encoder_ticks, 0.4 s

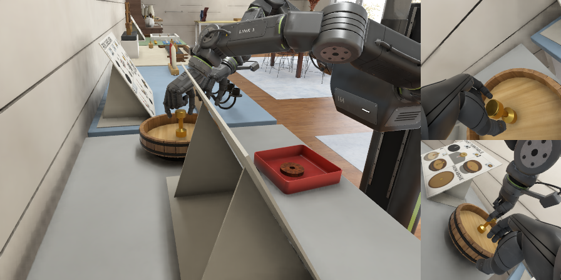R joints -42 143 36 116 43 -12 84, 550 -90 108, 27 21 -94, 74 58 34, 40, tips 13 13 105, 18 65 105, 4 65 105, -10 65 102, -23 68 92. L joints 115 2 -119 62 89 -66 75, 658 -6 107, 0 0 -100, -97 -24 0, 29, tips 12 -11 105, 13 -68 105, 6 -37 62, -8 -34 55, -17 -32 50. Torso joints 544. Base. Camera 758 753 366, -22 -89 -41, -97 23 1
1574,3676,2454,3365,2533,1907,3000,40,13,13,105,18,65,105,4,65,105,-10,65,102,-23,68,92,3355,2067,699,2753,3061,1293,2905,29,12,-11,105,13,-68,105,6,-37,62,-8,-34,55,-17,-32,50,544,0,0,2048

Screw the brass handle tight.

1574,3676,2454,3365,2533,1907,3000,40,13,13,105,17,66,105,4,66,106,-10,65,102,-23,68,92,3355,2065,698,2751,3061,1290,2907,22,12,-16,105,13,-63,105,6,-37,61,-8,-34,55,-17,-32,50,544,0,0,2048
